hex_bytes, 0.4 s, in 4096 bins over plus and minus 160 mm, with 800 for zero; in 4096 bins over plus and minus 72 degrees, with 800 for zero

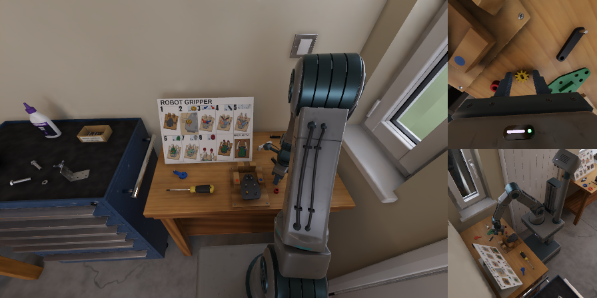R 241 668 449, 0 100 0, 59 0 81, 42. Base. Camera 683, 0 73 68, 100 0 0

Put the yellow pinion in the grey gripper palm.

800800800800800800FFD800800800
